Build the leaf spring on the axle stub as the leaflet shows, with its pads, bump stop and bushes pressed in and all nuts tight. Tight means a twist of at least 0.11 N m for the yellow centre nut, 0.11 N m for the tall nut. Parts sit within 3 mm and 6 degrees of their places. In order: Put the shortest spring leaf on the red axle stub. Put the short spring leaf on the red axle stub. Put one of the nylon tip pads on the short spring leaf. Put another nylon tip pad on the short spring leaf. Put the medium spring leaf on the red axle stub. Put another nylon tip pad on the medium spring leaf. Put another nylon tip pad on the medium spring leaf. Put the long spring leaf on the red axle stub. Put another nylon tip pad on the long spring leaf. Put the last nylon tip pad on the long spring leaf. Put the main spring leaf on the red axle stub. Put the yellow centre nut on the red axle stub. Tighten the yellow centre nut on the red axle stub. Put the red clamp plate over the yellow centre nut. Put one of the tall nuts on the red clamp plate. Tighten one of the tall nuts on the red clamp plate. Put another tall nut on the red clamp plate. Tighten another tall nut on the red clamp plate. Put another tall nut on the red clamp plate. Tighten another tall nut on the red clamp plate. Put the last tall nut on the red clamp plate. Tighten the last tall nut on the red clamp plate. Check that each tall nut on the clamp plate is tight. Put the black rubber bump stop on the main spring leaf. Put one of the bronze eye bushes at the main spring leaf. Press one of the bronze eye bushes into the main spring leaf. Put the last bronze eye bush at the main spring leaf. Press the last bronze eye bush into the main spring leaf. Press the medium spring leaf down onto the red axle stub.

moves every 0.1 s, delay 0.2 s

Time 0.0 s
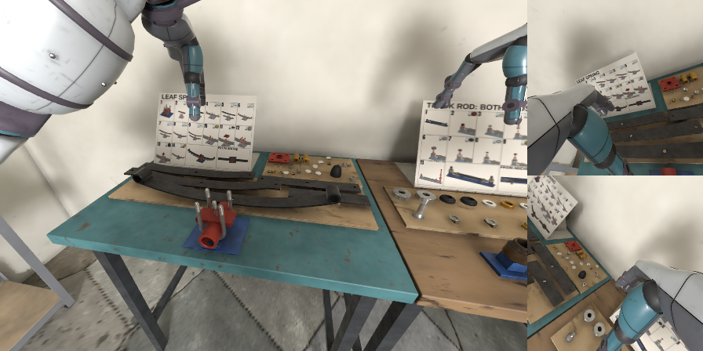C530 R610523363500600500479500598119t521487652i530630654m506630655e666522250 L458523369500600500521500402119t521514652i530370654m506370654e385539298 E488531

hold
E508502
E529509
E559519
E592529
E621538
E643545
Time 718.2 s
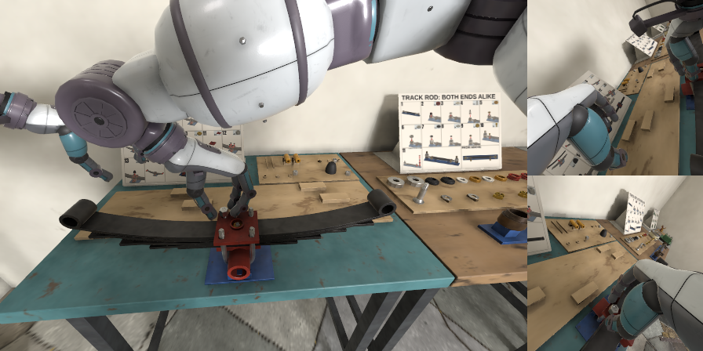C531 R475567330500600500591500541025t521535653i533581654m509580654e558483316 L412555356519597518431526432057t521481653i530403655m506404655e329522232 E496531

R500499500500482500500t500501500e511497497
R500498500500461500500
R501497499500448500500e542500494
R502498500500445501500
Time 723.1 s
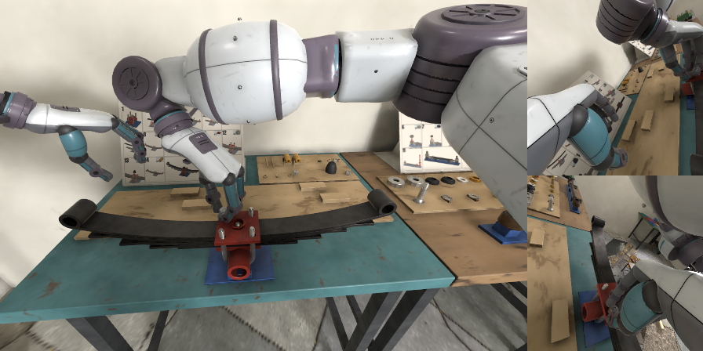C531 R475567330500600500581500442006t521541653i534569655m508567653e557502324 L412555356519597518431526432057t521481653i530403655m506404655e329522232 E496531

R500499500499550501500t502515496m500496499e529499497
R501499500499551501500t503516495m500496498e535497494
R501500499500552501500t503518494i497489496m500494497e543509495
R501500499500552501500i497490496e552525497
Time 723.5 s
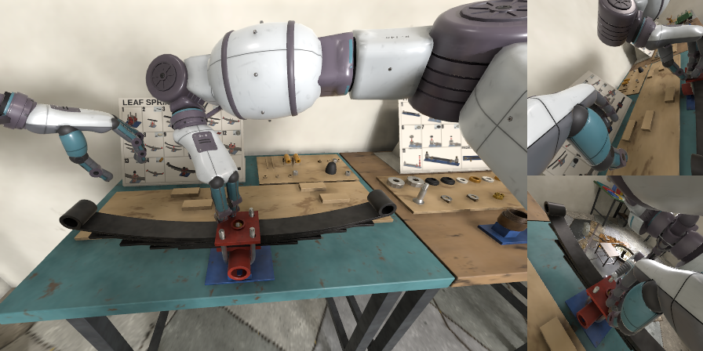C531 R475567330501600501539501408005t520542653i535568655m509566654e564501323 L412555356519596519431526432057t521481653i530403655m506404655e329522232 E496531

R501500499499551502500m500495498
R501500499499551502500
R501499499500551501500e550493479
R501499499500551501500e547482474
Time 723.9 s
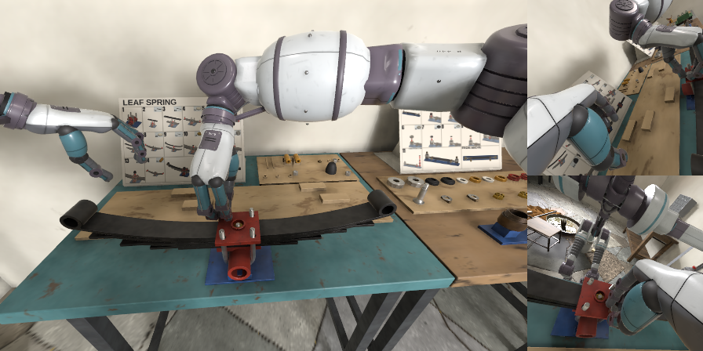C531 R475567330501600501466501406004t520542653i535568655m509566654e583506321 L412555356519596519431526432057t521481653i530403655m506404655e329522232 E496531

R501499498500552502500e542472470
R501499498501549502500
R501500498501544502500e519456468
R500500498501539501500
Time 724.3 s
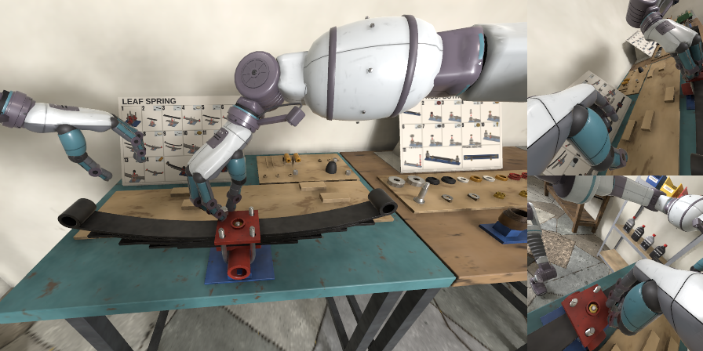C531 R475566330502600499411501455004t520542653i535567655m509566654e601498311 L412554356519596518431526432057t521481653i530403655m506404655e329522232 E496531

R500499498501533501500e495444468
R500499498501528501500e491453473
R500500497501524500500e495474483
R500500497501523500500t505518494i497490496e500491493
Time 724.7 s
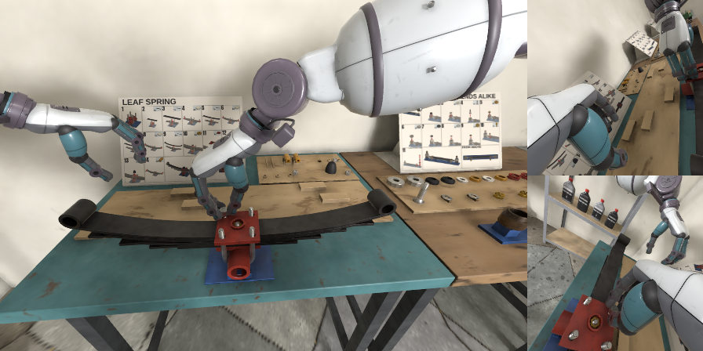C531 R475567331500600499401500516004t520542653i535567655m509566654e603474296 L412555356519596518431526432057t521481653i530403655m506404655e329522232 E496531

R500499498500524500500e501497497
R500499498500525500500e498497499
R499499498501526500500e496500502
R499499498501527499500e496506507
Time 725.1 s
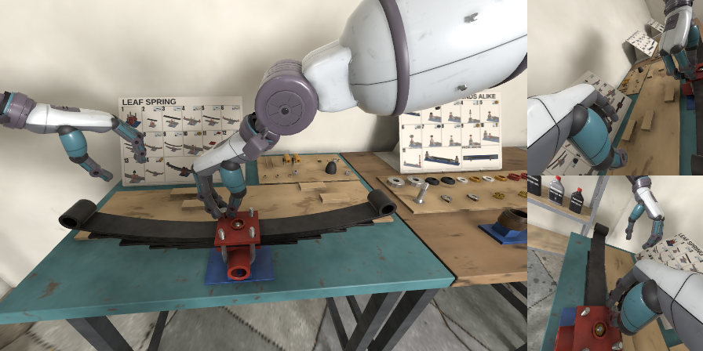C531 R475567331500600499411500545004t521542653i535568655m509566654e603472294 L412555356519596518431526432057t521481653i530403655m506404655e329522232 E496531

R499499498501532499500e493516516
R499499498501539499500e487524525
R498499498501544500500e477531533
R498499499501546499500e467537539
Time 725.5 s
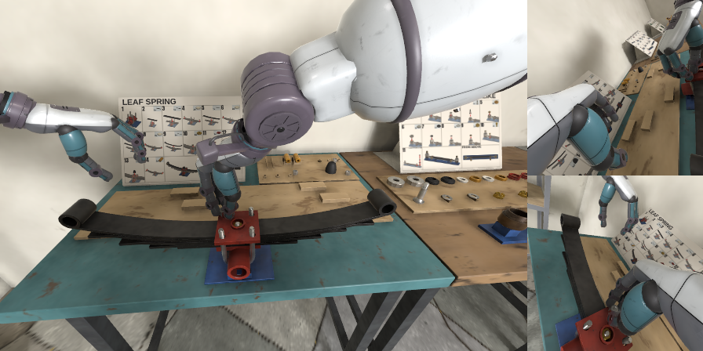C531 R475566331500600499437501577004t521543653i535568655m509567654e601475297 L412554356519597518431526432057t521481653i530403655m506404655e329522232 E496531

R498499499501548499500e456533537
R498499499501550499500
R498499499500551498500
R498499499500551498500
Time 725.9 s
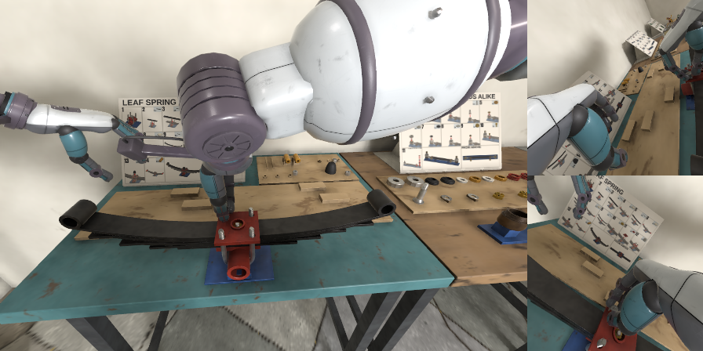C531 R475567331498600499498501600004t521542653i535568655m509566654e590489311 L412555356518597518431526432057t521481653i530403655m506404655e328522232 E496531

R499499500500551498500t503517495i496488495e447493508
R499499500500551498500e449480499
R499499500500545498500e457478494
R499498499500527498500
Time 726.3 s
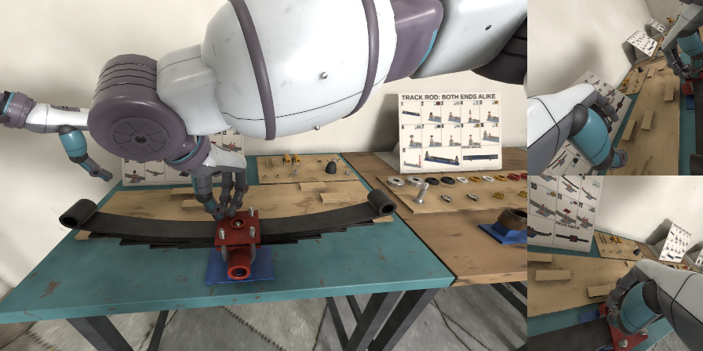C531 R475567330498600500566502575004t521542653i535568655m509566654e569488317 L412554356519597518431526432057t521481653i530403655m506404655e329522232 E496531

hold
R500499500500501499500
Rt503516495
Rt502512497i498490497m500497499
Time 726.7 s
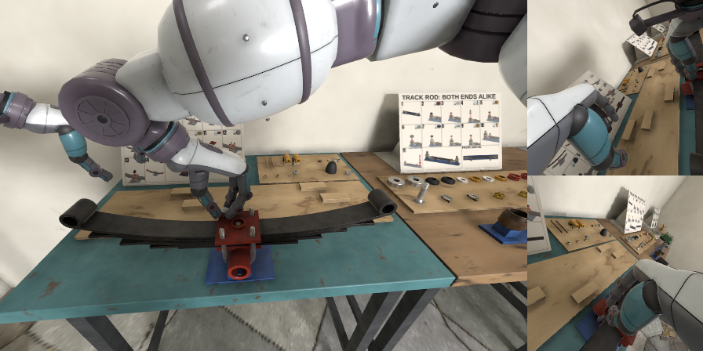C531 R475566330499600500591501541004t522543653i534569655m509566654e559482315 L412554356519597518431526432057t521481653i530403655m506404655e329522232 E496531

hold
Rt502510497
Rt501505499i499496498m500499499
Rt500500499i499500500m500500499
Ri499501500m500501500
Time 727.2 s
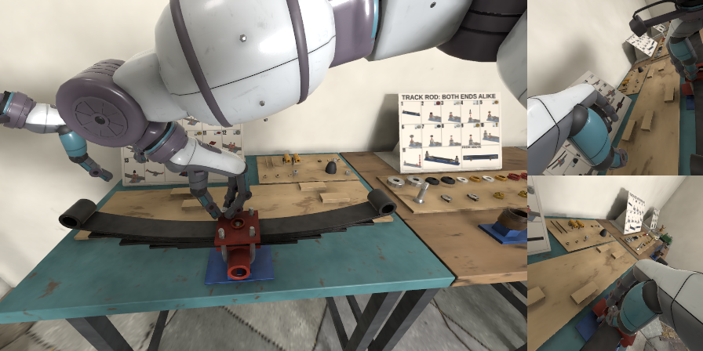C531 R475566330500600500591500541005t522542653i534569655m509566654e558482315 L412554356519597518431526432057t521481653i530403655m506404655e329522232 E496531

Rt500499500i499501500m500501500
Ri500501499m500501500
Rt500498500i500501499m500502500
Rt500495500i500506499m500508500
Rt500494500i500510499m500514500
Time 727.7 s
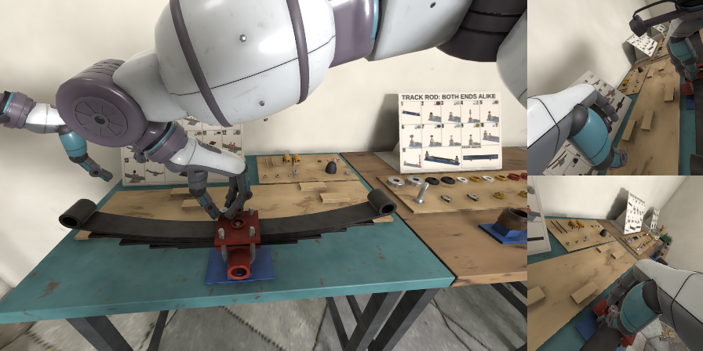C531 R475566330500600500591500541009t522540653i534572655m509568654e558482315 L412554356519597518431526432057t521481653i530403655m506404655e329522232 E496531

Ri499509499m500514500
Rt500499500i499503500m500506500
Rt500501500m500499500
Rt500502500i500498500
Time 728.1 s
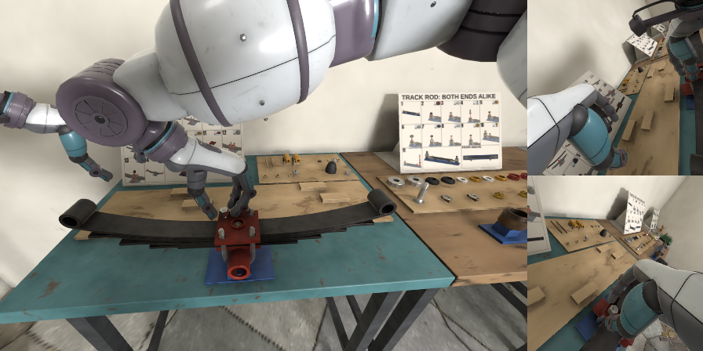C531 R475566330500600500591500541025t522535653i534581654m509580654e558482315 L412554356519597518431526432057t521481653i530403655m506404655e329522232 E496531

hold
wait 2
R500499500
R500499500500484500500
R500498501500462500500e527499496
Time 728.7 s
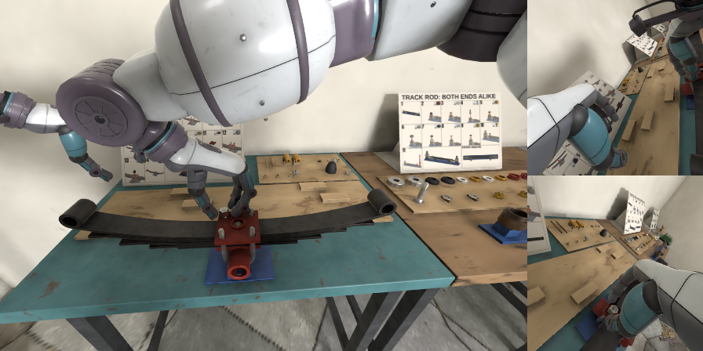C531 R475566330500600500591500541022t522536653i533580654m509579654e558482315 L412554356519597518431526432057t521481653i530403655m506404655e329522232 E496531

R502498500500449500500
R502498499500445501500e551505494
R501500499500444501500
R500500499500444501500e562518491
